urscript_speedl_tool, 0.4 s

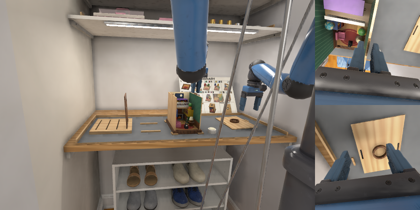R 514 208 895, -1 100 8, -99 0 -15, 76. L 206 115 882, -1 100 9, 99 0 13, 17. Base. Camera 328, 1 22 98, 100 -2 0

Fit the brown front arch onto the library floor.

speedl(in_tool([0.000, 0.000, 0.000, 0.00, 0.00, 0.00]), a=5) # right
rq_move(51) # right
speedl(in_tool([0.029, -0.028, -0.021, 0.00, -0.05, -0.21]), a=5) # left
rq_move(208) # left
set_base([0.000, 0.000, 0.000])
